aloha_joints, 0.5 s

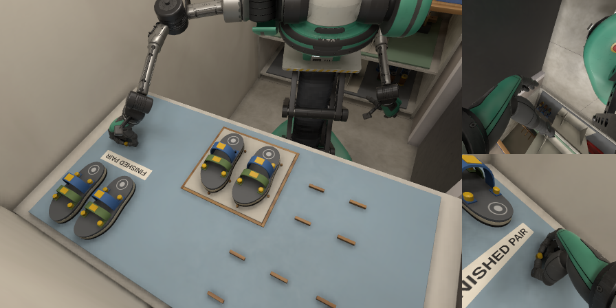R joints 107 83 -113 84 53 -76 109, 467 -644 847, 12 -2 -99, -10 -99 1, 5, tips 17 32 106, 18 61 108, 6 43 74, -10 40 66, -21 39 60. L joints -51 -2 4 134 -19 -101 43, 11 275 652, -77 -19 -61, -25 -78 57, 96, tips 15 12 123, 21 -106 124, 4 -106 125, -13 -107 122, -28 -104 102. Torso joints 213. Base. Camera 968 -100 1596, -55 -19 -81, -18 98 -10
[-0.882, -0.040, 0.077, 2.343, -0.324, -1.764, 0.743, 1.00, 0.015, 0.012, 0.123, 0.021, -0.106, 0.124, 0.004, -0.106, 0.125, -0.013, -0.107, 0.122, -0.028, -0.104, 0.102, 1.859, 1.440, -1.973, 1.458, 0.929, -1.325, 1.904, 0.05, 0.017, 0.032, 0.106, 0.018, 0.061, 0.108, 0.006, 0.043, 0.074, -0.010, 0.040, 0.066, -0.021, 0.039, 0.060, 0.213, 0.000, 0.000, 0.000]

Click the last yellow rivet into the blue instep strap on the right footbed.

[-0.882, -0.041, 0.076, 2.344, -0.326, -1.766, 0.743, 1.00, 0.015, 0.012, 0.123, 0.021, -0.106, 0.124, 0.004, -0.106, 0.125, -0.013, -0.107, 0.122, -0.028, -0.104, 0.102, 1.857, 1.439, -1.974, 1.456, 0.928, -1.323, 1.905, 0.00, 0.018, 0.035, 0.105, 0.019, 0.056, 0.106, 0.006, 0.043, 0.072, -0.010, 0.040, 0.064, -0.021, 0.039, 0.058, 0.212, 0.000, 0.000, 0.000]
